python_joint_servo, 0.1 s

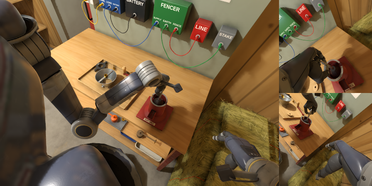R joints 83 52 -59 107 77 -94 -30, 411 -331 263, 0 0 -100, 77 64 0, 96, tips 15 -12 123, 21 106 124, 4 106 125, -13 107 122, -28 104 102. L joints -71 36 45 99 -47 -89 32, 475 -2 199, 2 -7 -100, -94 -34 0, 0, tips 18 -36 107, 19 -55 108, 6 -45 62, -10 -43 56, -22 -42 51. Torso joints 721. Base. Camera 128 -234 732, 39 44 -81, 79 -62 5
right.servo_j([1.444, 0.916, -1.027, 1.875, 1.350, -1.635, -0.516])
right.gripper.move(0.096)
right.move_thumb(0.015, -0.012, 0.123)
right.move_index(0.021, 0.106, 0.124)
right.move_middle(0.004, 0.106, 0.125)
right.move_ring(-0.013, 0.107, 0.122)
right.move_little(-0.028, 0.104, 0.102)
left.servo_j([-1.248, 0.629, 0.778, 1.721, -0.820, -1.557, 0.561])
left.gripper.move(0.000)
left.move_thumb(0.018, -0.036, 0.107)
left.move_index(0.019, -0.055, 0.108)
left.move_middle(0.006, -0.045, 0.062)
left.move_ring(-0.010, -0.043, 0.056)
left.move_little(-0.022, -0.042, 0.051)
torso.move(0.721)
base.move(0.000, 0.000, 0.000)

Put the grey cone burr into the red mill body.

left.servo_j([-1.250, 0.620, 0.781, 1.717, -0.814, -1.549, 0.570])
left.move_thumb(0.020, -0.053, 0.097)
left.move_index(0.023, -0.037, 0.095)
left.move_little(-0.021, -0.042, 0.051)
